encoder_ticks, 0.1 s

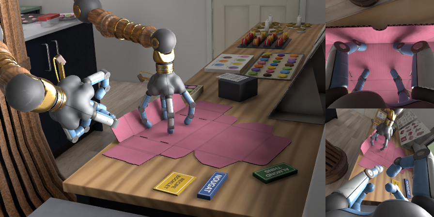R joints 31 20 6 67 57 -115 2, 602 -336 997, 10 89 -44, 92 -25 -31, 15, tips 0 0 178, 35 0 132, 0 34 132, -34 0 132. L joints -12 18 -13 68 4 -85 -36, 630 38 821, 0 0 -100, -51 86 0, 110, tips 0 65 179, 64 0 178, 0 -64 179, -66 0 179. Torso joints 618. Base. Camera 1228 -1335 1411, -38 86 -34, 92 39 -5
2401,2274,2116,2811,2697,736,2076,15,0,0,178,35,0,132,0,34,132,-34,0,132,1916,2250,1905,2819,2089,1083,1635,110,0,65,179,64,0,178,0,-64,179,-66,0,179,618,0,0,2048

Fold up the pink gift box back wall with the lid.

2401,2275,2116,2810,2697,736,2076,14,0,1,179,35,0,132,0,34,132,-34,0,132,1909,2249,1903,2811,2095,1087,1643,110,0,65,179,64,0,179,0,-65,179,-65,0,179,617,0,0,2048
